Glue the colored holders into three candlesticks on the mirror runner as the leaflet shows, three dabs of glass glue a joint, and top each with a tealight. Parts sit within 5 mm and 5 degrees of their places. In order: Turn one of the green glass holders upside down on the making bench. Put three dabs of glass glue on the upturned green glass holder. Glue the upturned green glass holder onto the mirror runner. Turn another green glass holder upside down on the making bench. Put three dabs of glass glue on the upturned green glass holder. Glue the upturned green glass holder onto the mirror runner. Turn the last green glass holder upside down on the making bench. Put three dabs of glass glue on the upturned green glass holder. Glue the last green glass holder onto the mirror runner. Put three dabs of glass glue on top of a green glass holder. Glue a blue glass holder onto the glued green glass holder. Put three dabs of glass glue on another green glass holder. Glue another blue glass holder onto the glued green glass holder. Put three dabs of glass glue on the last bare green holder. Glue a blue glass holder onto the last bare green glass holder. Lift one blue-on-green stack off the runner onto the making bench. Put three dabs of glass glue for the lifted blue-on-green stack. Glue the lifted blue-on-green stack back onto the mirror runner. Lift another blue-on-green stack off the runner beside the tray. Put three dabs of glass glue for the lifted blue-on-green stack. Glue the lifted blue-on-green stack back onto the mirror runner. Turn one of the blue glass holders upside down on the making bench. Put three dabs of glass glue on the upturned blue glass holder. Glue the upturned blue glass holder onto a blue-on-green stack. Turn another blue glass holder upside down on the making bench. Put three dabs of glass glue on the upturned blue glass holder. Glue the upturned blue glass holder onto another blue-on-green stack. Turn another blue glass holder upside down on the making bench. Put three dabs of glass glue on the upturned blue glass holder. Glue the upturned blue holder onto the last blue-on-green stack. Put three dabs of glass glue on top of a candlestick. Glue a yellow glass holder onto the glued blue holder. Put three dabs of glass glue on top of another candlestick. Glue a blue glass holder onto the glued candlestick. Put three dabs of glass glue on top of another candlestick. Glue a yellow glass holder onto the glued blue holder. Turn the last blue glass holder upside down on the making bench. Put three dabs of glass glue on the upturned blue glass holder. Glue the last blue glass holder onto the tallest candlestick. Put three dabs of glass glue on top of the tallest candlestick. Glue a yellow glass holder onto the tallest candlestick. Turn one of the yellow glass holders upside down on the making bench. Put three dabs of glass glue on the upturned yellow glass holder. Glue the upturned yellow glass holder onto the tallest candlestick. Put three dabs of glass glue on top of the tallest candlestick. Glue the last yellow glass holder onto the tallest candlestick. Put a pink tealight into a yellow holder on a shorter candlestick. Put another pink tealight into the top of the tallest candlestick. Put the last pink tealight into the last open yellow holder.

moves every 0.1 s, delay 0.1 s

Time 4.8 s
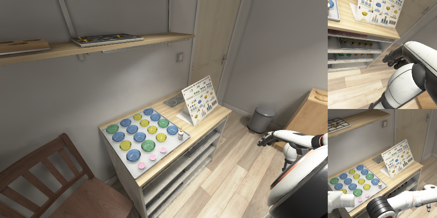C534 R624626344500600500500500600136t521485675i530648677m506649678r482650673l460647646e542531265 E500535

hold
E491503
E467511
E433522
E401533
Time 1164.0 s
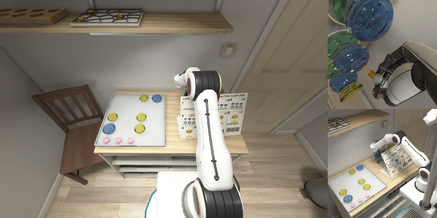C549 R586665461598518510482549585027t522541677i534589678m509590678r486561580l469559573e535573345 E500550

R498501498
R498501497
hold
R500500498
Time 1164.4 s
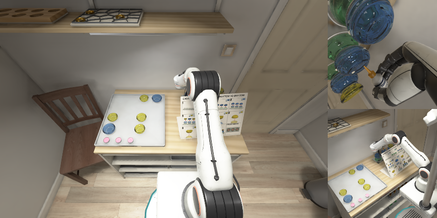C549 R585666460598518510482549585027t522541677i534589678m509590678r486561580l469559573e535573345 E500550

hold
hold
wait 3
R501496500t500512497i499494498m500494498
R503494500t500510498i499495499m500495499
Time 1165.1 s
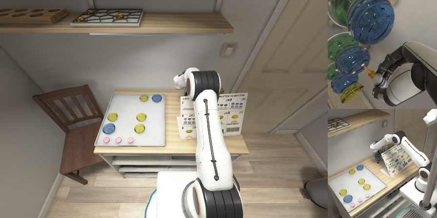C549 R585666460598518510482549585027t522541677i534589678m509590678r486561580l469559573e534573345 E500550

R506494502t500509498m500496499
R508495503t500508498i499496499
R512497504
R514500503t500507499
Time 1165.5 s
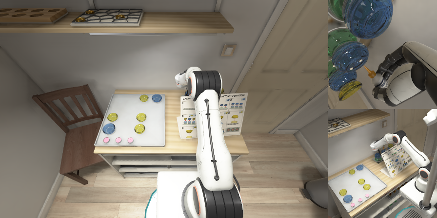C549 R588664461598518510482549585027t522541677i533589678m509590678r486561580l469559573e536572345 E500550

R513502502500500499500r500500501l501500501
R509502501l501499501
R505500500i500497499m500497498r500499502l501499502
hold
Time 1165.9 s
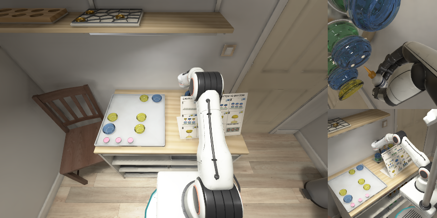C549 R592665462598517510483550585028t522540677i533589678m509590678r486561581l469559574e538574346 E500550

Rm500497499
hold
Rt501508498i499496499m499496499r500500501l501500501
Rt501512497i499494499m499493498l501500500
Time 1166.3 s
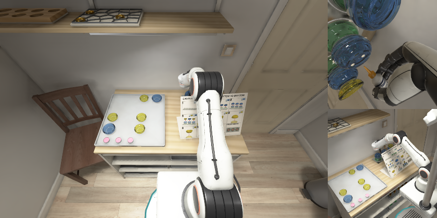C549 R593665463598517510483550585028t522541677i534589678m509591678r486560582l469558575e538574346 E500550

Rt501514496i499493498r500501498l500501499
Rm500493497l500501498
Rr499501497l500501498
Ri499493498
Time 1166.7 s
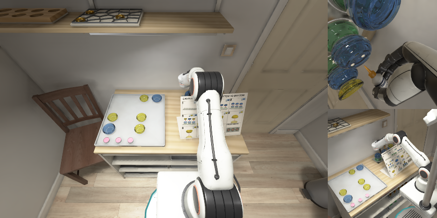C549 R593665463598517510483550585027t522541677i534589678m509590678r486561581l469559574e538574346 E500550

hold
hold
R499500500
R498502501
R498502500
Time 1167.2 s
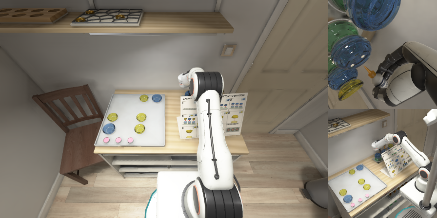C549 R592665463598517510483550585027t522541677i534589678m509590678r485561580l469559573e538574346 E500550

R498502498
hold
R499500498
hold
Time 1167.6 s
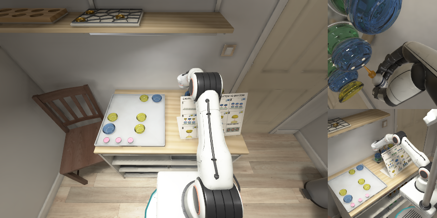C549 R591666463598517510483550585027t522541677i534589678m509590678r485561580l469559573e537575346 E500550

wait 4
R501496499t501512497i499494498m500495498r500501499
R501492499t500510498i499495499m500495499
R500486498t500509498m500496499
R499481499t500508498i499496499
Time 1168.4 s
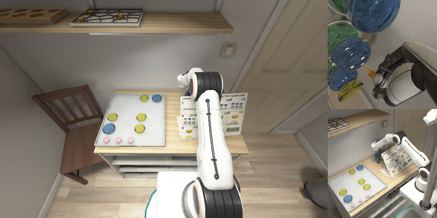C549 R592665463598517510483550585027t522541677i534589678m509590678r485561580l469559573e537574346 E500550

R494476499
R487473498498499499500t501507499r500499501
R476473496496497497500l501499501
R467475495495496495500m499496499r500499502
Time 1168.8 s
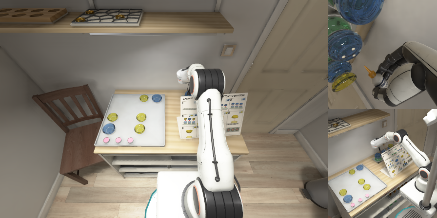C549 R588655463598516511482551584027t522541677i533589678m509590678r486561580l469559573e536569342 E500550

R460474495494494494500t500507498i500497499l501499502
R456474493493494494500m500497499
R455477489492494493500r500500501
R455480486491493493500
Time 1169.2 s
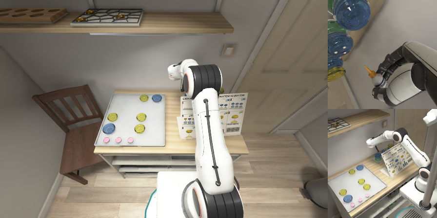C549 R572644461598510519479560577028t522540677i534589678m509590678r486560582l469558575e529562337 E500550

R456483482490493492500
R457484479489493492500
R459489477488493491500
R461492476488493491500
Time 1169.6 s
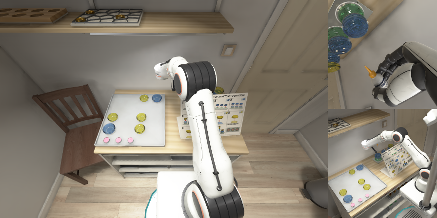C549 R552636454595502530478573565028t522541677i534589678m509590678r486560583l469558575e522556330 E500550

R465497475488493491500
R468498474488493491500
R473501474488494491500
R476503475488494490500
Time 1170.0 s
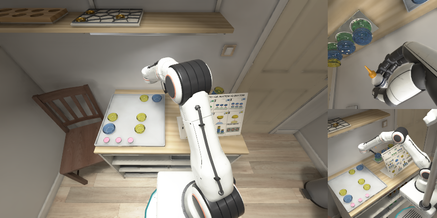C549 R535634445591496542482586548028t522541677i534589678m509590678r486560583l469558575e516552324 E500550

R479505475487494490500
R480506476488494490500
R482507475488493490500
R484508475488493490500
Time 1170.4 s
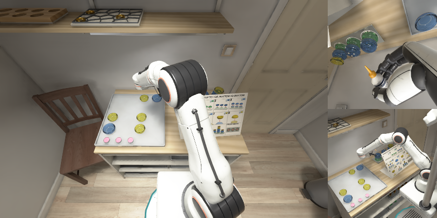C549 R524636435584491553492595529028t522541677i534589678m509590678r486560583l469558575e511550320 E500550

R485508475488494490500
R485510475488494490500
R486511476488494490500r500499501l501500501
R488511476488494490500
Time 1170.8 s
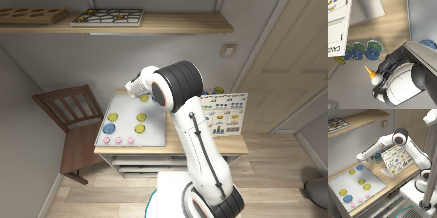C549 R516640425576490564504599511028t522541677i534589678m509590678r486560583l469558575e508549316 E500550

R489512475488493490500
R491511475488493490500
R491512476488493489500
R491512477489494490500
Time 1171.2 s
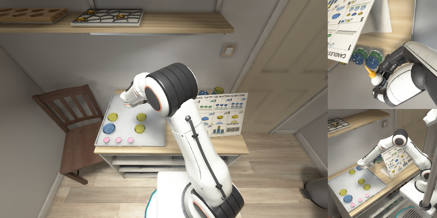C549 R510645415566492574520598493028t522541677i534589678m509590678r486559584l470558576e504549313 E500550

R491512477489494490500
R490510478489493490500
R491511477489493489500
R491512476489493489500
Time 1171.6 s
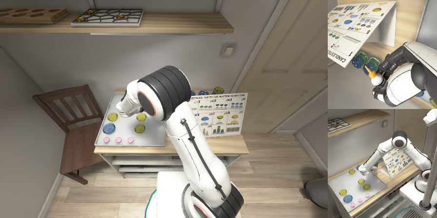C549 R505651406557496582536591480028t522541677i534589678m509590678r486559584l470558576e500549311 E500550

R491512476489493489500
R491511476489493489500
R492511477489493489500
R491512477490493489500
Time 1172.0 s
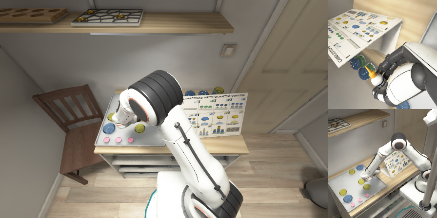C549 R500657396546501589554579471028t522541677i534589678m509590678r486559584l470558576e496551308 E500550

R492511477490493489500
R493510477490493489500
R493511477490493489500
R492512477490493489500
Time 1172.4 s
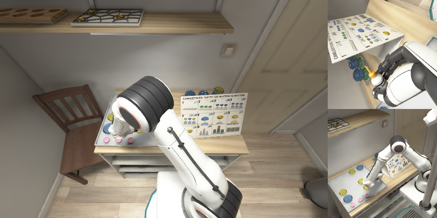C549 R496663386537509593570563466028t522541677i534589678m509590678r486559584l470558576e491552305 E500550

R492512477490493489500
R493511477490493489500
R494510478490492489500
R494510477490492488500
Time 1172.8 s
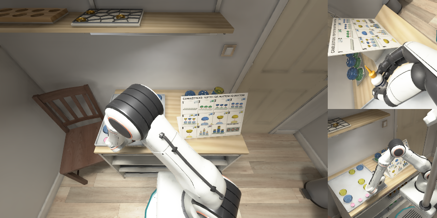C549 R491668376528518594583545466028t522541677i534589678m509590678r486559584l470558576e485555302 E500550

R494510476491493488500
R494510476491493488500
R495510476491493488500
R495510476491493488500
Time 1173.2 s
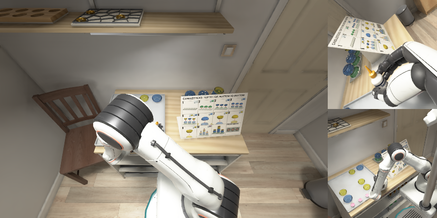C549 R488674366521528594593524472028t522541677i534589678m509590678r486559584l470558576e479558297 E500550

R496510479492493489500
R497511482493494490500
R497513488495496493500
R498516493497498496500
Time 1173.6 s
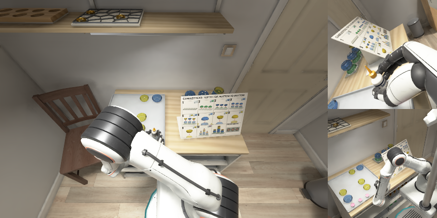C549 R486679357517536592598504480028t522541677i534589678m509590678r486559584l470558576e474562291 E500550

R500517497499499498500
R501517499
R500515501
R500513501
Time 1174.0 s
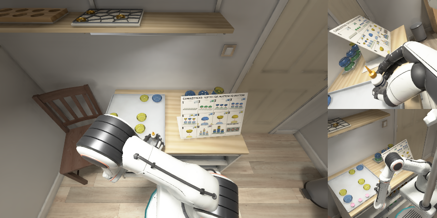C549 R485686355517537591598499482028t522541677i534589678m509590678r486559584l470558576e469568291 E500550

R501508500
R501504500
hold
hold
